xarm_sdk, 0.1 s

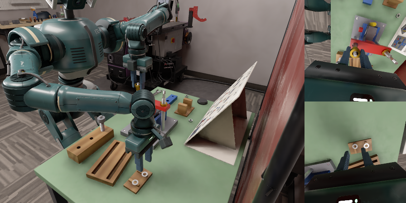R 582 -228 71, 0 0 -100, -1 -100 0, 36. L 393 5 198, 1 0 -100, 100 0 1, 29. Base. Camera 827 -572 522, -47 74 -49, 84 54 1
right.set_servo_cartesian([582.0, -228.2, 71.0, -179.9, -0.1, -0.3])
right.set_gripper_position(279)
left.set_servo_cartesian([392.6, 4.6, 197.8, 179.7, -0.1, 90.0])
left.set_gripper_position(221)
base.move(0.0, 0.0, 0.0)

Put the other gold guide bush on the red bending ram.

right.set_servo_cartesian([581.8, -228.4, 71.3, -179.9, -0.1, -0.3])
left.set_servo_cartesian([392.6, 4.6, 194.8, 179.7, -0.1, 90.0])
left.set_gripper_position(0)
base.move(0.1, 0.0, 0.0)
